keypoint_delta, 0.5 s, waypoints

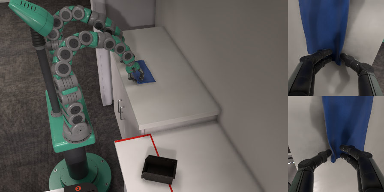R -17 1164 1487, 33 94 11, 89 -34 29, 19, tips 0 -19 145, 12 17 146, -12 17 146. L -84 1165 1688, 33 94 11, -89 34 -30, 19, tips 0 19 145, 12 -17 146, -12 -18 146. Camera 1298, 1 66 75, 100 -2 0

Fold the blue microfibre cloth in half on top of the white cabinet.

R501492501478509492518495505t500489501i500511500m500511501 L500496499479508494519493507t500511500i500489500m500489501
